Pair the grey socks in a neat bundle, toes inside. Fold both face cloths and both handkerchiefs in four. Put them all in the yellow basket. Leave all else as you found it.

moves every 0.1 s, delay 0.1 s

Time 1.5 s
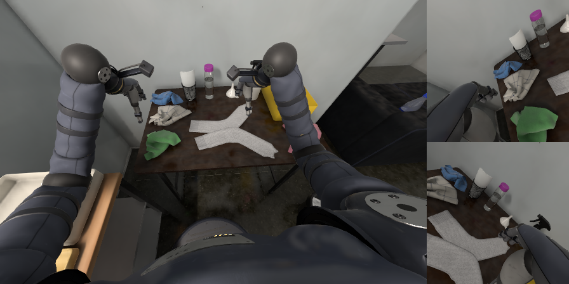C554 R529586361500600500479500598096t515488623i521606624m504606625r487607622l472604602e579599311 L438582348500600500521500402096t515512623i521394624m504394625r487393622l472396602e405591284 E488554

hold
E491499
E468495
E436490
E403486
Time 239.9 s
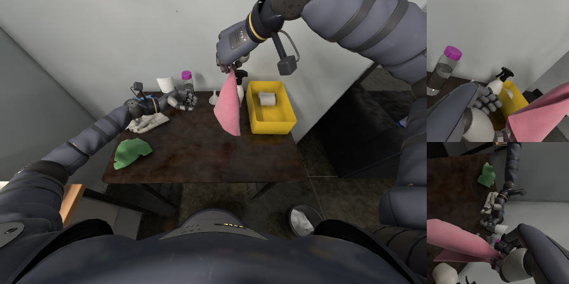C557 R516558357515575564403525494000t517543622i521558625m504554624r488552622l472554610e604534305 L479602365595524480479500402040t515481624i521426625m504425625r487425622l473423609e389590282 E500557

hold
hold
hold
hold
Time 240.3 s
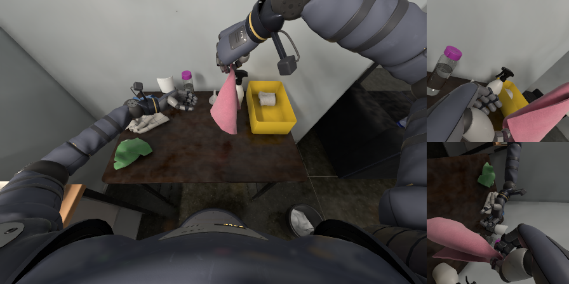C557 R516558357515575564403525494000t517543622i521558625m504554624r488552622l472554610e604534305 L479602365595524480479500402040t515481624i521426625m504425625r487425622l473423609e389590282 E500557

hold
hold
hold
hold
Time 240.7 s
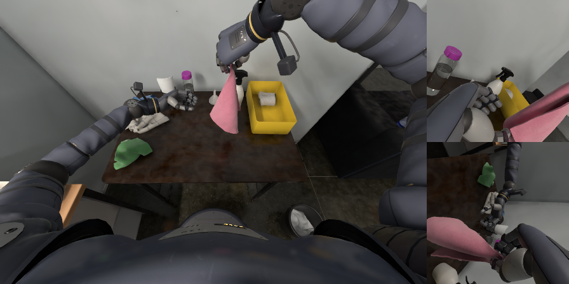C557 R516558357515575564403525494000t517543622i521558625m504554624r488552622l472554610e604534305 L479602365595524480479500402040t515481624i521426625m504425625r487425622l473423609e389590282 E500557

hold
hold
hold
hold
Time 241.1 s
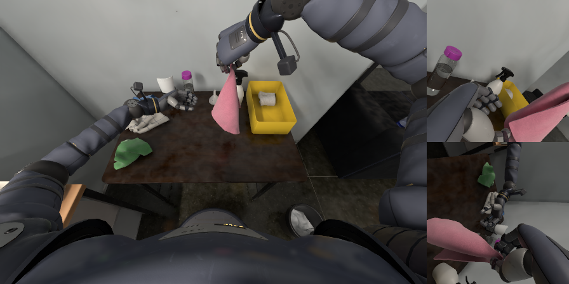C557 R516558357515575564403525494000t517543622i521558625m504554624r488552622l472554610e604534305 L479602365595524480479500402040t515481624i521426625m504425625r487425622l473423609e389590282 E500557

hold
hold
hold
hold
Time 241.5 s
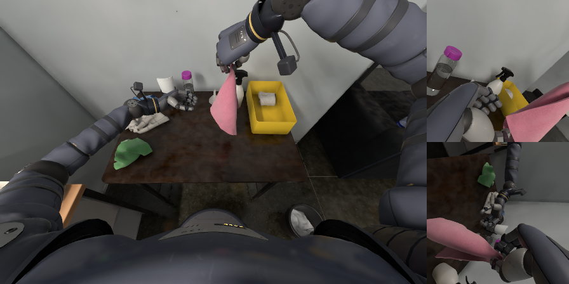C557 R516558357515575564403525494000t517543622i521558625m504554624r488552622l472554610e604534305 L479602365595524480479500402040t515481624i521426625m504425625r487425622l473423609e389590282 E500557

hold
hold
hold
hold
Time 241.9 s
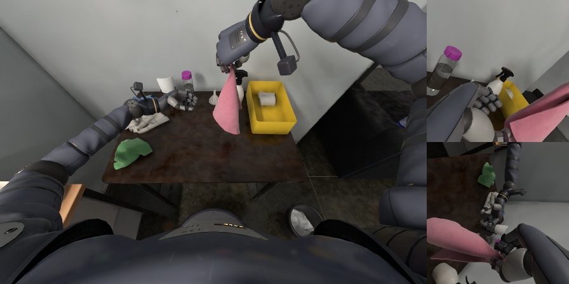C557 R516558357515575564403525494000t517543622i521558625m504554624r488552622l472554610e604534305 L479602365595524480479500402040t515481624i521426625m504425625r487425622l473423609e389590282 E500557

hold
hold
hold
hold
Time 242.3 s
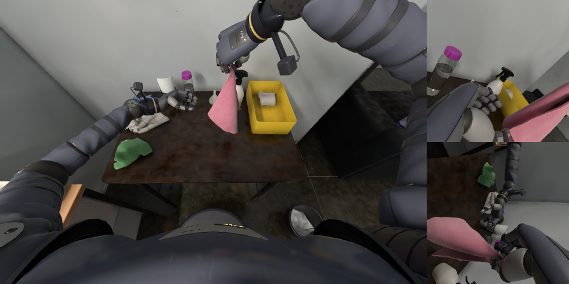C557 R516558357515575564403525494000t517543622i521558625m504554624r488552622l472554610e604534305 L479602365595524480479500402040t515481624i521426625m504425625r487425622l473423609e389590282 E500557

hold
hold
hold
hold
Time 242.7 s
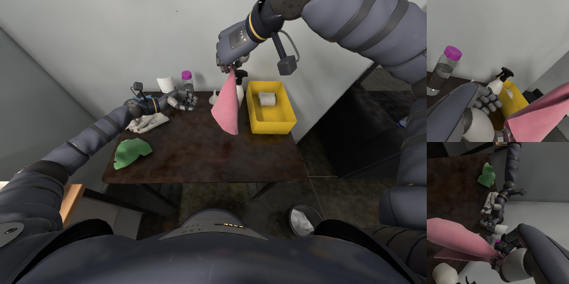C557 R516558357515575564403525494000t517543622i521558625m504554624r488552622l472554610e604534305 L479602365595524480479500402040t515481624i521426625m504425625r487425622l473423609e389590282 E500557

hold
hold
hold
hold
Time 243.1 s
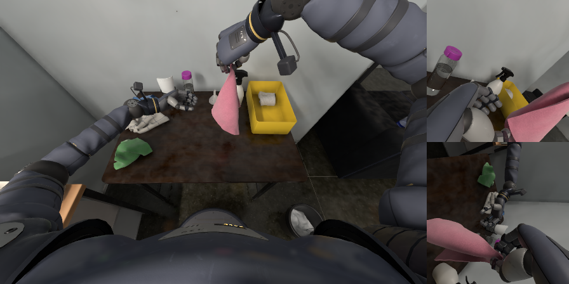C557 R516558357515575564403525494000t517543622i521558625m504554624r488552622l472554610e604534305 L479602365595524480479500402040t515481624i521426625m504425625r487425622l473423609e389590282 E500557

hold
hold
hold
hold
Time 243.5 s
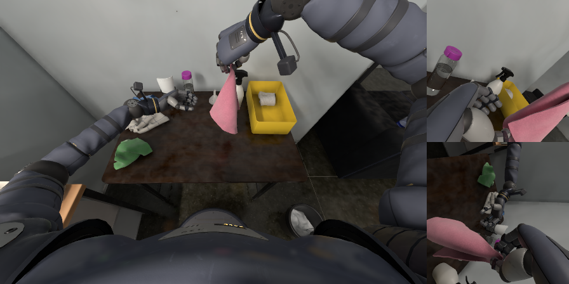C557 R516558357515575564403525494000t517543622i521558625m504554624r488552622l472554610e604534305 L479602365595524480479500402040t515481624i521426625m504425625r487425622l473423609e389590282 E500557

hold
hold
hold
hold
